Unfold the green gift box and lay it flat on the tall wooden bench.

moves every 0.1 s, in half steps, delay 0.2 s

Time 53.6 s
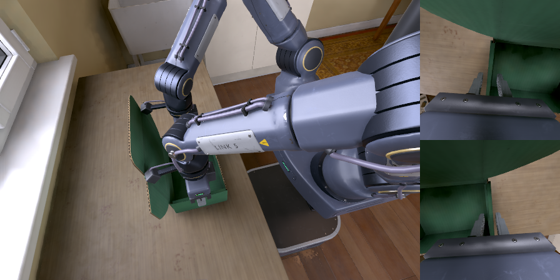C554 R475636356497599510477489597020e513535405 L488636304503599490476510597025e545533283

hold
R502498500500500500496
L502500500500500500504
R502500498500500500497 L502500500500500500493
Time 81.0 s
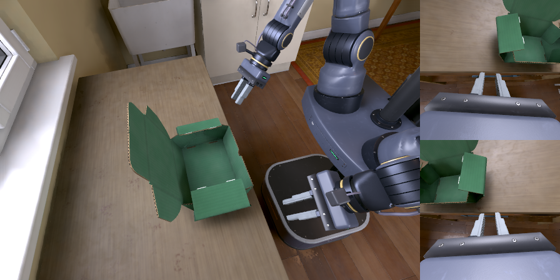C554 R517630386446576466465517592023e586520427 L540630292436577504488484598025e624522284

R494498501510506519500 L496496501483496513500e476492532
R492496500512506527500 L492494500478494517500
R492492498515508532500 L492494500475492521497
R492492498515508532500 L494494501472492522500
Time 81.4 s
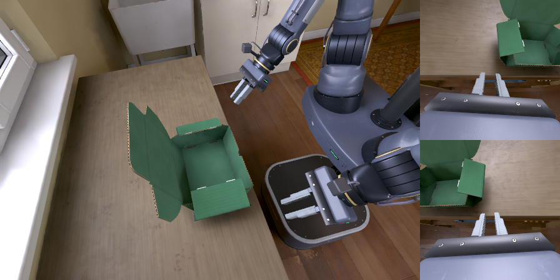C554 R515629386435571472467506594020e587518410 L539629292429571494485494599022e618520291

R492492498515508532503 L493494503470492522500
R494494499515508532500 L491492504470492522500
R497494497516504528500 L493492505473496519500
R497496495516498522497 L494494507477502513500
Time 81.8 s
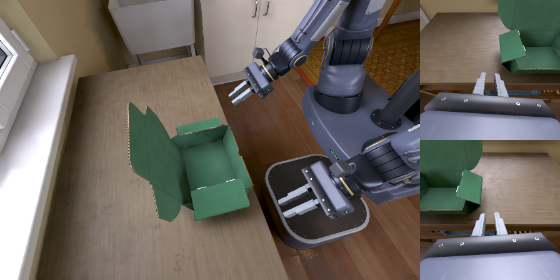C554 R513628385418555484473488596020e588524383 L537628292420556476479512597019e604521300

R497498493517494516500 L496498509478506507503
R497500493517494514500 L496500509478508505500e456516541
R500502492517492514500 L496502509478508505500
R500504490517492514497 L495504511476508505497
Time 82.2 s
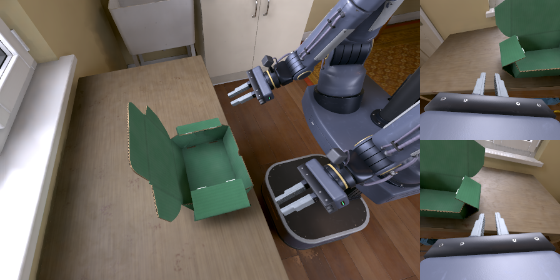C554 R512627384411544489475472593019e588531368 L535627293416544468479528594020e594525309

R502504492512496511500 L496502509483504504500e467518519
R503502497505498505500 Le489508487
Le499502469
R502500498502498500500 L500500502496502501500e494504474
